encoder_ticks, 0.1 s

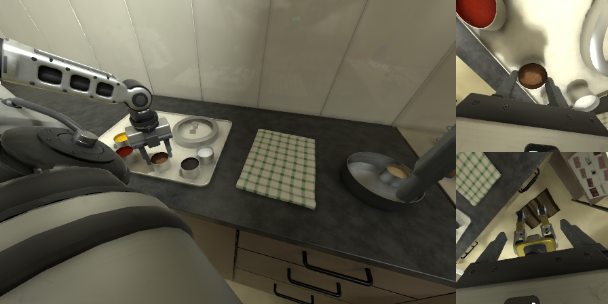R joints 120 25 -76 114 126 -101 96, 276 -49 1180, 0 0 -100, 0 -100 0, 110. L joints 41 119 -72 121 96 -56 78, 214 498 914, 0 0 -100, 97 -26 0, 57. Torso joints 427. Base. Head 46 43. Camera 98 59 1305, 51 52 -68, 72 -70 0
3409,2331,1182,3345,3481,898,3141,110,2514,3400,1228,3420,3146,1408,2940,57,427,0,0,2048,2569,2538

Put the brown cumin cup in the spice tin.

3409,2332,1182,3345,3481,898,3141,110,2515,3402,1230,3421,3149,1405,2939,54,427,0,0,2048,2569,2539
